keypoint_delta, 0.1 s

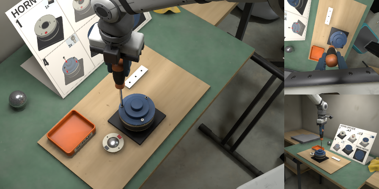R -50 766 558, 0 100 0, 96 0 -28, 29. Camera 1014, 1 84 54, 100 -1 0

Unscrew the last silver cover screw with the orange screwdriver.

R500502500525500480471501518
